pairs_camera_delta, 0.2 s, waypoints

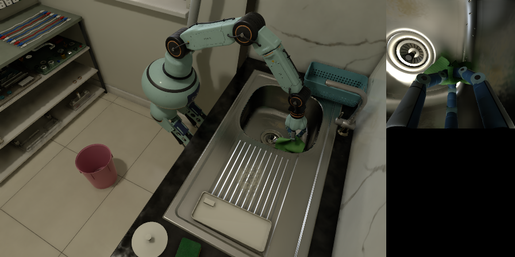R 489 43 1227, 18 70 69, 51 53 -67, 4, tips 0 -8 146, 11 4 146, -6 8 146. Base. Camera 1714, -1 -64 -77

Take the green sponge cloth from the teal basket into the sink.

position x=+10 y=+3 z=+24 rotation rx=+0.6 ry=-0.8 rz=+0.7 grip=+20 thumb thumb_x=+0 thumb_y=+24 thumb_z=-15 index index_x=-29 index_y=-14 index_z=-22 middle middle_x=+26 middle_y=-20 middle_z=-24 | base forward=+0 left=+0 turn_left=+0.0
